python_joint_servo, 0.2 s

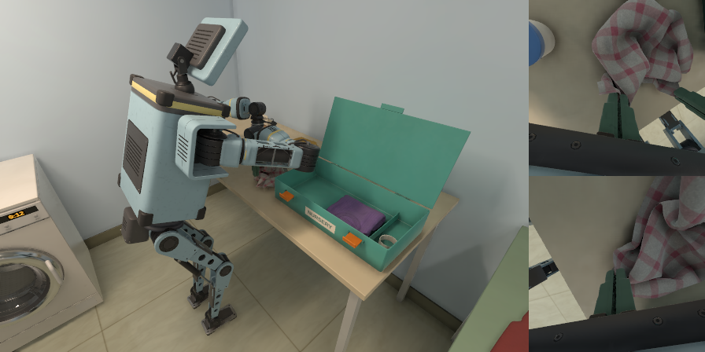R joints 96 26 -93 122 73 -89 9, 348 -61 867, 0 1 -100, 100 -6 0, 2. L joints 94 27 -77 98 89 -88 26, 456 58 915, -17 -23 -96, -64 -71 29, 2. Torso joints 442. Base. Camera -261 -943 1547, 50 67 -55, 79 -61 -2
right.servo_j([1.681, 0.454, -1.620, 2.122, 1.266, -1.551, 0.161])
right.gripper.move(0.002)
left.servo_j([1.648, 0.473, -1.341, 1.703, 1.553, -1.536, 0.460])
left.gripper.move(0.002)
torso.move(0.442)
base.move(0.000, 0.000, 0.000)

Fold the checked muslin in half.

right.servo_j([1.713, 0.483, -1.588, 2.152, 1.314, -1.575, 0.140])
right.gripper.move(0.000)
left.servo_j([1.683, 0.454, -1.357, 1.708, 1.550, -1.596, 0.356])
left.gripper.move(0.000)
